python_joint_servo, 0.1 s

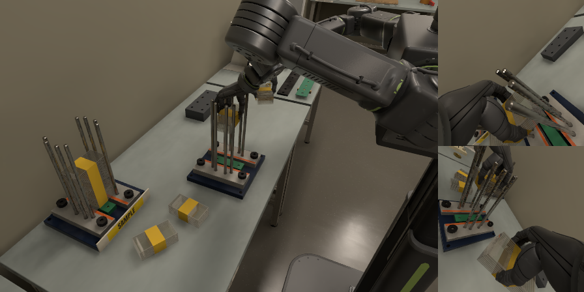R joints 76 68 -87 128 56 -55 40, 461 -189 201, 1 0 -100, 88 48 0, 43, tips 13 10 105, 20 66 105, 5 66 106, -9 36 47, -18 35 43. L joints 114 13 -125 111 60 -64 107, 507 13 221, 3 7 -100, -100 1 -3, 44, tips 13 -7 105, 20 -62 106, 5 -63 105, -9 -36 46, -18 -35 43. Torso joints 843. Base. Camera 215 734 691, 33 -72 -61, -91 -42 1
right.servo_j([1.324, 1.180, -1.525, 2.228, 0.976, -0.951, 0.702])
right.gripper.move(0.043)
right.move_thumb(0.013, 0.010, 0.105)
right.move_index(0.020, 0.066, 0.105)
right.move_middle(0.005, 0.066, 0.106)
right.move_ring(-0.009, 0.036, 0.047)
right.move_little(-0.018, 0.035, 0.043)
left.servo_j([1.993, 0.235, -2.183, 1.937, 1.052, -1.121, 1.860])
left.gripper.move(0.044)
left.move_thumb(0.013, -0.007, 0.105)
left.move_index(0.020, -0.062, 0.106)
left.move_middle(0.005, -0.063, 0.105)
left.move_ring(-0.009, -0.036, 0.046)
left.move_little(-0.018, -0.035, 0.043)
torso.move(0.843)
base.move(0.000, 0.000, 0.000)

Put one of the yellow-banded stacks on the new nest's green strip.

right.gripper.move(0.028)
right.move_thumb(0.014, 0.029, 0.102)
right.move_index(0.019, 0.057, 0.104)
right.move_middle(0.004, 0.054, 0.102)
right.move_little(-0.017, 0.034, 0.043)
left.servo_j([1.949, 0.222, -2.200, 1.924, 1.003, -1.119, 1.891])
left.gripper.move(0.028)
left.move_thumb(0.015, -0.027, 0.102)
left.move_index(0.019, -0.051, 0.104)
left.move_middle(0.005, -0.054, 0.102)
